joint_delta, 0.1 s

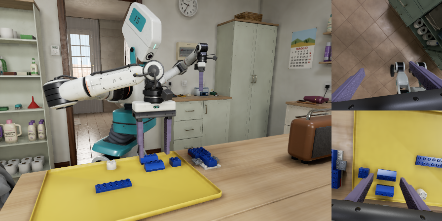R joints 82 92 -68 112 96 -104 72, 340 -468 64, 0 0 -100, -78 -63 0, 76. L joints 132 61 -97 106 -61 112 -121, 368 301 218, 0 -1 -100, 15 -99 1, 128. Torso joints 279. Base. Camera 570 -1048 315, -31 93 -18, 95 31 1

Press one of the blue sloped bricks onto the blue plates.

R486505490503492523496497 B500500500
